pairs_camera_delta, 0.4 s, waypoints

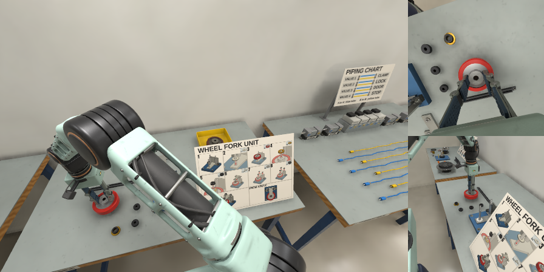R -419 256 695, 0 75 66, -97 15 -17, 39. Base. Camera 715, 0 -75 -66

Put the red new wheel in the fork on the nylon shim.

position x=+37 y=-54 z=-44 rotation rx=+0.0 ry=-0.1 rz=+0.1 grip=-11 | base forward=+0 left=+0 turn_left=+0.0
